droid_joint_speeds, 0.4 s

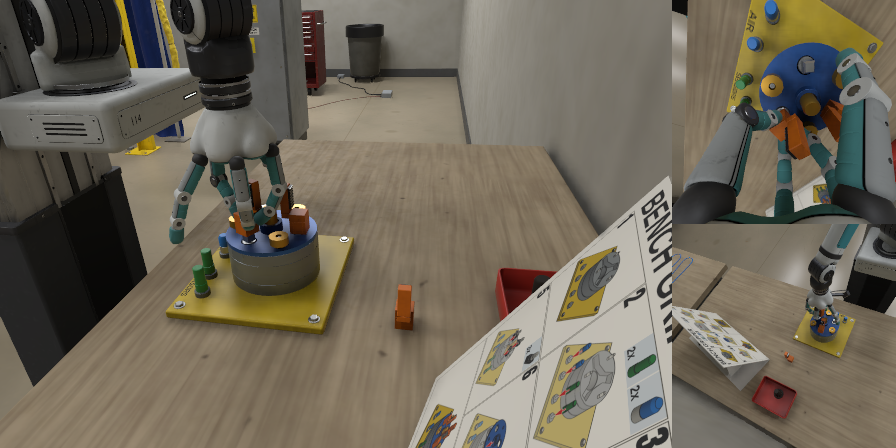R joints 29 14 134 3 32 -1, 389 -176 123, 2 2 -100, 86 -50 1, 19, tips 0 -17 146, 89 -29 145, 9 15 146, -10 15 145, -89 -29 145. Torso joints 755. Base. Camera 626 -697 392, -19 87 -46, 98 20 -4

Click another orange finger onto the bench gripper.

[0.00, 0.01, 0.00, 0.00, -0.01, 0.00, 0.97, 0.000, 0.000, 0.000, 0.000, 0.000, 0.000, 0.002, 0.000, 0.002, 0.000, 0.000, 0.000, 0.000, 0.000, 0.000, 0.000, 0.000, 0.000, 0.000]
